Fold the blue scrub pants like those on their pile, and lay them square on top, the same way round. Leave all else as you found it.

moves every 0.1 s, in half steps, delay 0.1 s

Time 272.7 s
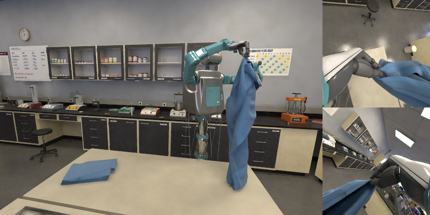C510 R639456500516583446533444424000t514537625i521547625m502547625e557461530 L667506524428546448436427523000t515461626i523449626m506448626e725494608

R493494491502492499500e484506500 L514462504498508466500
R491494489502492499500 L514462504498510466500
R493494488500494500500 L514462504500510464500
R496494488500494500500 L512462506499510463500
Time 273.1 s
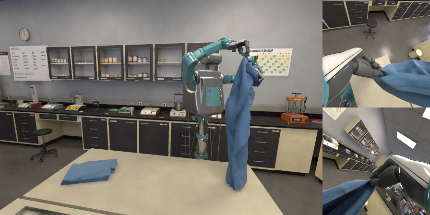C510 R637455497519583447536444426000t514537625i521547625m502547625e554462530 L670499525439562452422445529000t515461626i523449626m506448626e723483607

R493494488500494497500e491514495 L511462504497510464500
R493494488500494497500 L512462503498508466500
R493494488500494500500 L510462503500508464500
R493494488500492500500 L508460504500510464500
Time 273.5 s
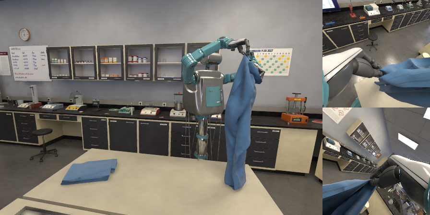C510 R636455494522583449539444427000t514537625i521547625m502547625e552465529 L673491526454576455412467535000t515461626i523449626m506448626e720474606

R491494489499492498500 L507460502497510464500
R493494491500494497500 L508460501497510464500
R495494491502494499500 L506460501498508466500
R494494489500494500500 L506460501498508466500
